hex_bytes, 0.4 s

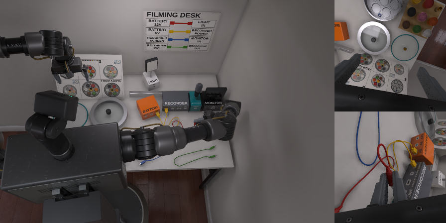R 274 1263 656, -75 65 13, -57 -74 37, 11. L -358 906 667, 0 100 0, -98 0 -18, 110. Base. Camera 1381, 7 87 50, 100 -8 0

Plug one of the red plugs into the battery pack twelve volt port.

80C9A496F832A44602FF5800800800800800800000800800800
